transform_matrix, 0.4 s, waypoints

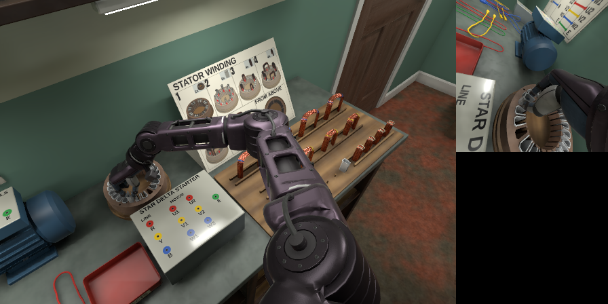R 540 -268 85, -1 9 -100, 83 56 5, 1, tips 13 28 104, 14 48 106, 5 37 57, -8 35 50, -18 34 46. Base. Camera 106 -46 674, 32 -59 -74, -90 -44 -4
matrix: -0.562 0.827 -0.006 0.540 0.824 0.560 0.093 -0.268 0.080 0.047 -0.996 0.085; gripper: 0.001; thumb: 0.013 0.028 0.104; index: 0.014 0.048 0.106; middle: 0.005 0.037 0.057; ring: -0.008 0.035 0.050; little: -0.018 0.034 0.046
base: 0.000 0.000 0.000

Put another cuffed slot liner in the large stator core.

matrix: -0.562 0.827 -0.007 0.541 0.823 0.560 0.093 -0.268 0.080 0.047 -0.996 0.080; gripper: 0.000; thumb: 0.013 0.034 0.102; index: 0.015 0.042 0.104
